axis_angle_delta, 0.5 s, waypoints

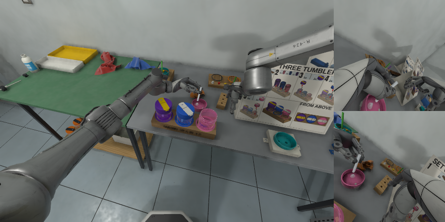R 623 -312 113, 0 0 -100, 97 -26 0, 96, tips 9 -7 134, 25 100 138, 7 110 135, -11 43 72. L 711 -172 114, -49 -85 -17, -87 50 0, 5, tips 17 -40 135, 25 -60 136, 6 -60 135, -11 -45 64. Base. Camera 135 -2 606, 66 0 -75, 0 -100 0

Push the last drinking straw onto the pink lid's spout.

right position: 0.0 0.0 0.0; gripper: 9.6; thumb: 0.0 0.0 0.0; index: 0.0 0.5 -0.1; ring: 0.0 0.0 0.0
left position: 0.0 0.1 -0.6; rotation: -0.71 -0.70 -0.01 1.0; gripper: 0.0; thumb: 0.1 -0.7 -0.3; index: -0.1 0.2 -0.1; middle: 0.0 0.2 -0.1; ring: 0.0 0.1 0.0
base: 0.0 0.0 0.0
